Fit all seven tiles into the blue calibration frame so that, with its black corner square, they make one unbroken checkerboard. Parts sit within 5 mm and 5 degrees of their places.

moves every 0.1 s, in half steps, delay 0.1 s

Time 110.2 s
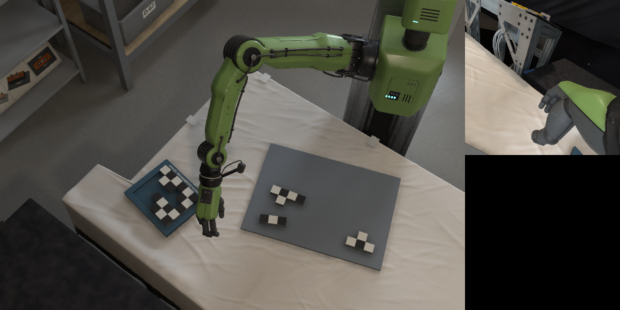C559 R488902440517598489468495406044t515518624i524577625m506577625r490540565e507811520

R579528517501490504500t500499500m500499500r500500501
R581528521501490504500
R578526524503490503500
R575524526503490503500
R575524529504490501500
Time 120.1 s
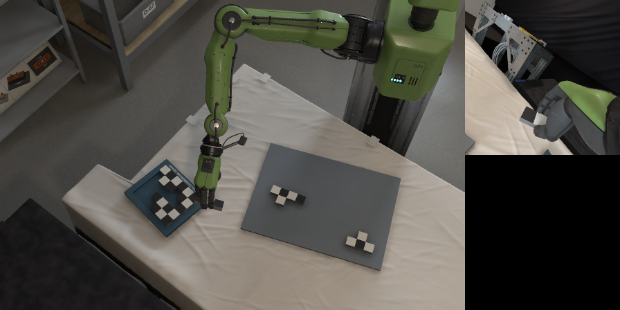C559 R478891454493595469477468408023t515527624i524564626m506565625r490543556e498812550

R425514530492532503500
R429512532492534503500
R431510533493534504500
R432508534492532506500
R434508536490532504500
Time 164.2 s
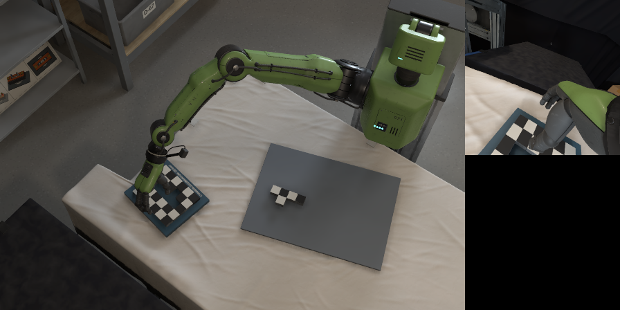C559 R439910464517596479435495424069t515505625i524589626m506589625r490540566e499834532

hold
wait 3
R501498499
R501494499
R500486500e500488500
R500478500e500478500
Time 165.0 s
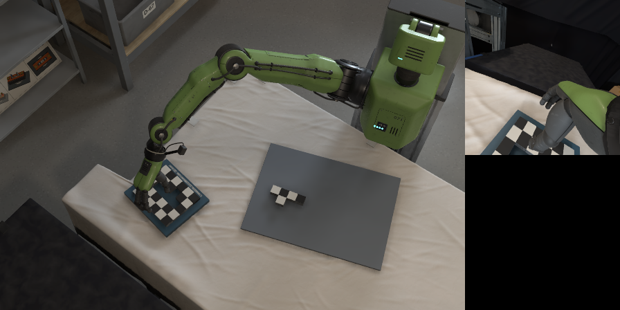C559 R439908464518596478436495424069t515505625i524589626m506589625r490540566e499834533

R501472501e500470500
R503468500e500468500
R500462500e500462500
R500454500e500458500
R500448500e500454500
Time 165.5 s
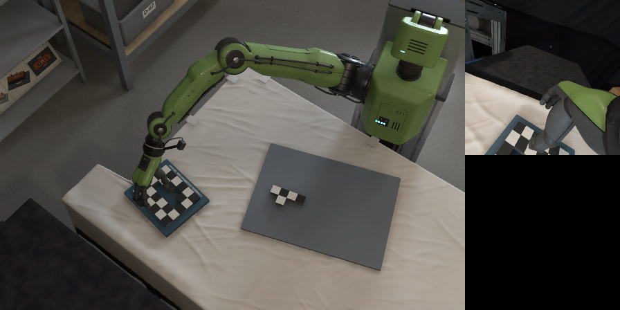C559 R439901464518596478436495424069t515505625i524589626m506589625r490540566e499826533

R503442500e501452501
R503444500e500452500
R501448501e500454500
R501450501e500454500
R501452501e500454500
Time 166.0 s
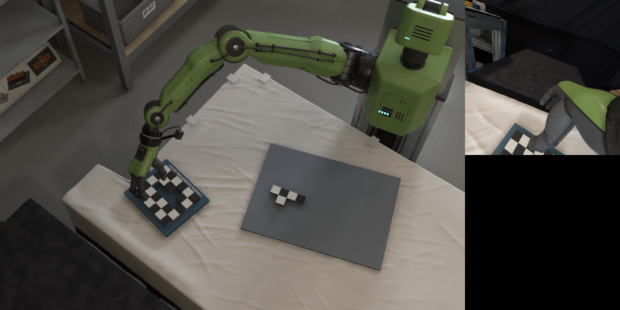C559 R439887464518596478436495423069t515505625i524589626m506589625r490540566e499813533

R503454500e500454500
R503452500e500454500
R501450501e500454500
R501450501e500454500
R501452501e500454500
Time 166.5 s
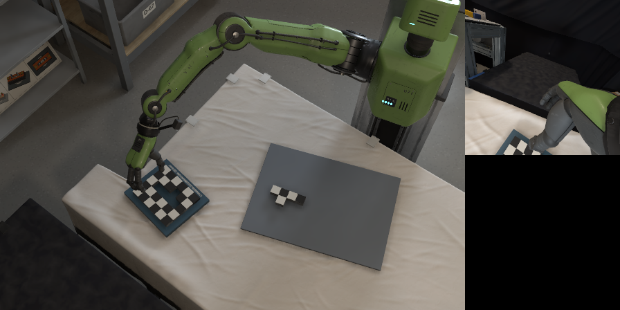C559 R439874464518596478436495423069t515505625i524589626m506589625r490540566e499801533

R503452500e500454500
R503454500e500454500
R503452500e500454500
R501450501e500454500
R501450501e500454500
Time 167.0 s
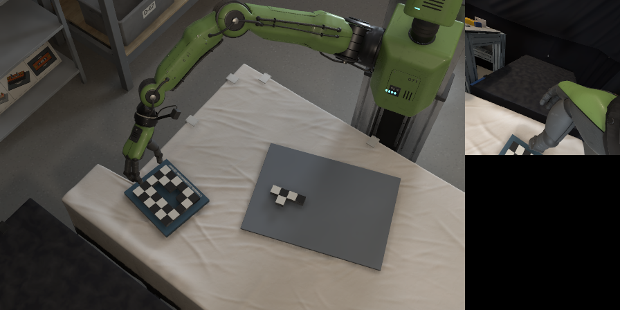C559 R439862464518596478436495423069t515505625i524589626m506589625r490540566e499788533

R501450501e500454500
R501454501e500454500
R501452501e500454500
R504452501e500454500
R503450500e500454500
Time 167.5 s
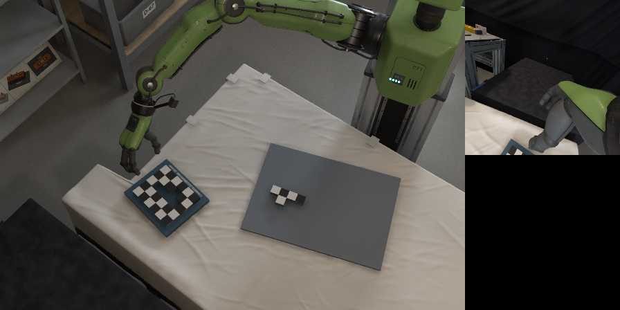C559 R439850464518596478436495423069t515505625i524589626m506589625r490540566e499776533

R503452500e500454500
R501450501e500454500
R501452501e500454500
R501450501e500454500
R503452500e500454500
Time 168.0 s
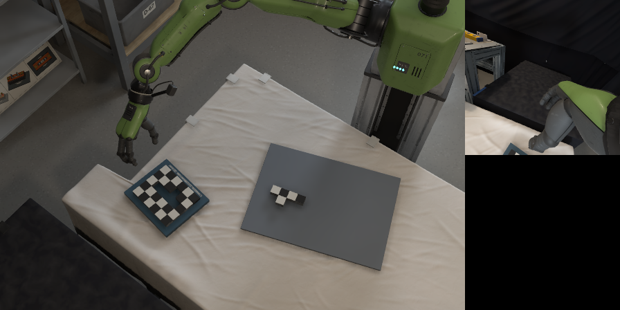C559 R439837464518596478436495423069t515505625i524589626m506589625r490540566e499763533

R503452500e500454500
R503452500e500454500
R501450501e500454500
R501450501e500454500
R501452501e500454500
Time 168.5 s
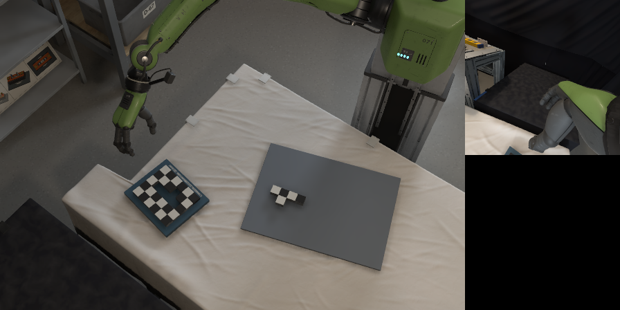C559 R439825464518596478436495423069t515505625i524589626m506589625r490540566e499751533

R503454500e500454500
R503456500e500454500
R503460500e500456500
R501466501e500462500
R501474501e500472500
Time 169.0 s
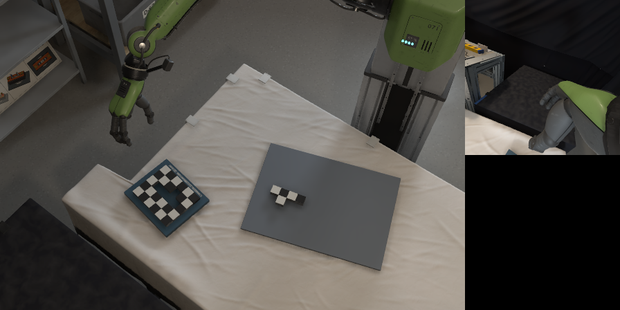C559 R439813464518596478436495424069t515505625i524589626m506589625r490540566e499738533

R500482500e500482500
R500488500e500490500
hold
hold
hold
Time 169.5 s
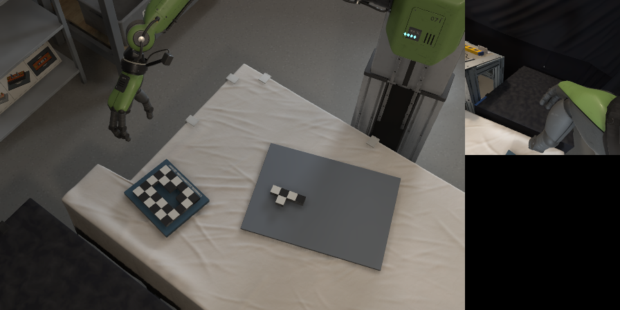C559 R439809464518596478436495424069t515505625i524589626m506589625r490540566e499734533

R500500500
R492504506499504501500
R482512516499508504500
R468522530497514506500
R458528543496518507500
R451534555494522509500
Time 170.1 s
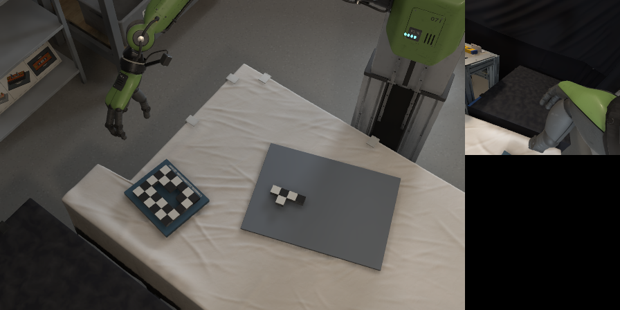C559 R436811468514596476432492428069t515505625i524589626m506589625r490540566e498736535

R447536565496526510500
R448536570496528510500
R452534571496528510500
R457536572496528510500
R459536575497528509500
